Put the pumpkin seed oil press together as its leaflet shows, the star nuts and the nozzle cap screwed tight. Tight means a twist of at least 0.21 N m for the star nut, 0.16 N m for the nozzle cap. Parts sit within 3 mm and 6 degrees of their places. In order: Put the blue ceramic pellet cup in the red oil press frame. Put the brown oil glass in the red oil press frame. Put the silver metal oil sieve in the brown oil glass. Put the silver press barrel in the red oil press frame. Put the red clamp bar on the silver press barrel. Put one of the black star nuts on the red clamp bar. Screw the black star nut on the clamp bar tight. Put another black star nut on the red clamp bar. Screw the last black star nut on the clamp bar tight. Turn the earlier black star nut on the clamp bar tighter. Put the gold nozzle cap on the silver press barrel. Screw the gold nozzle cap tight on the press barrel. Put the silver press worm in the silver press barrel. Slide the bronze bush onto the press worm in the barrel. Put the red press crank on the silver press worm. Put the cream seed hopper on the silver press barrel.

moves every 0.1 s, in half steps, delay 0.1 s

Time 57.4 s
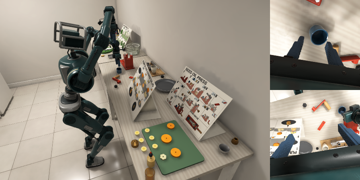C533 R452595579500600500469500595110e443575513 L448672632501600500547500412052e385596666

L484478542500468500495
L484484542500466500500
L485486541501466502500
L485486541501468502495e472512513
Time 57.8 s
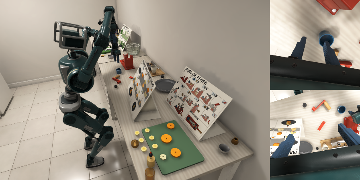C533 R452595579500600500469500595110e443575513 L445667641500600500568500426044e377596668

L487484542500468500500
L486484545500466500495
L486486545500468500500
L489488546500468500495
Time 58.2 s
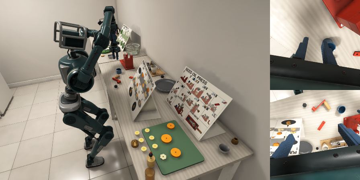C533 R452595579500600500469500595110e443575513 L442663651500600500584500446034e370599671

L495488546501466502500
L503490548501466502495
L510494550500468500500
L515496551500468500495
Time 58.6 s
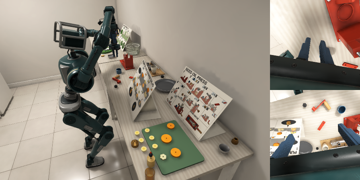C533 R452595579500600500469500595110e443575513 L441661662500600500595500470024e367600672

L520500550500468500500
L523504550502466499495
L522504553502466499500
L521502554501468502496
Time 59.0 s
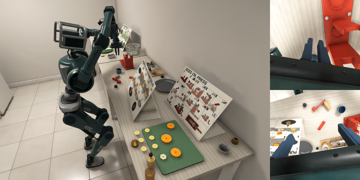C533 R452595579500600500469500595110e443575513 L446661673500600500600500495014e370599671

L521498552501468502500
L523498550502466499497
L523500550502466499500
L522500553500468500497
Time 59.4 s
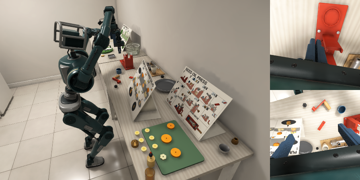C533 R452595579500600500469500595110e443575513 L450661684500600500598500517003e376599670

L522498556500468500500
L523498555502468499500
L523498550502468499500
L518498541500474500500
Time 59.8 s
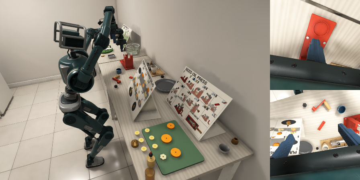C533 R452595579500600500469500595110e443575513 L455661696500600500591501542000e385600669

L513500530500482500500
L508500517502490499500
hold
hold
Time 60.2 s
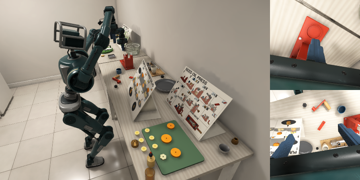C533 R452595579500600500469500595110e443575513 L458660703500600500584500555000e391602668

hold
L484498485500500500514
L468496464500500500524
L454492445
L444492432500500500533e417486512
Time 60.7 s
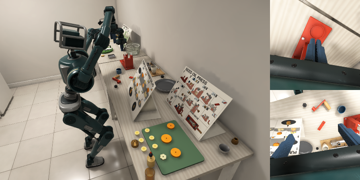C533 R452595579500600500469500595110e443575513 L454660699500600500584500555008e385600669

L441492424
L446494421498500501527
L458498417
L473504413498500501516
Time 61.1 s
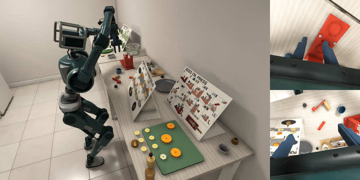C533 R452595579500600500469500595110e443575513 L442658683501600500584499555044e368598671

L492512412
L509516408498500501506
L522518406
L530518406498500501506
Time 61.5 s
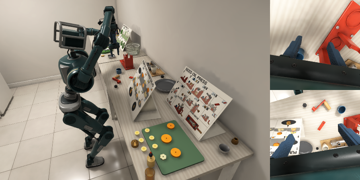C533 R452595579500600500469500595110e443575513 L440661663500600500584500555066e365595669

L528522407
L525528409500500500504e554490482
L524532412e556510495
L523536420e559518499
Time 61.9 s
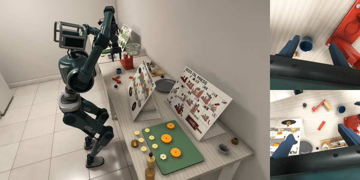C533 R452595579500600500469500595110e443575513 L445665645499600500584500555075e377589664

L519538441e548522501
L511536464e535526507
L506520485
L502508496
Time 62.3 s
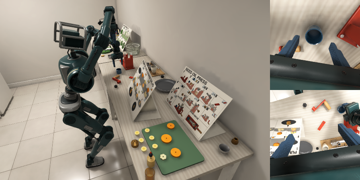C533 R452595579500600500469500595110e443575513 L449674629499600501584500555076e388594664

hold
hold
L498510501
L498522501
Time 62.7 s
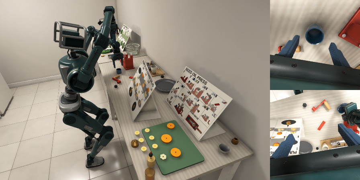C533 R452595579500600500469500595110e443575513 L450675629500600500584500555076e388594664

L498534501
L497542500
L498546501
L498546501
